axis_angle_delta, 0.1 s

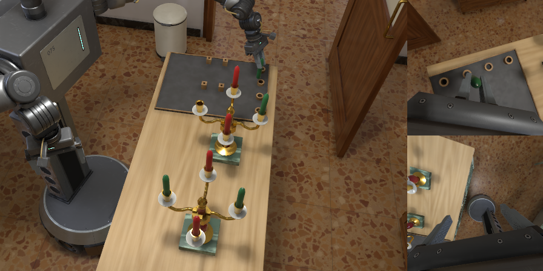R 360 -359 1240, 0 0 -100, -72 -70 0, 110. L 664 581 966, 41 -10 -91, -25 -97 0, 19. Base. Camera 951 -783 2200, -23 57 -79, 91 41 4

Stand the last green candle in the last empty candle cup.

right position: 0.0 0.0 0.0; rotation: 0.36 -0.92 0.17 0.1
left position: -1.5 -2.6 1.7; rotation: -0.01 0.01 -1.00 1.0; gripper: 0.9
base: 0.0 0.0 0.0
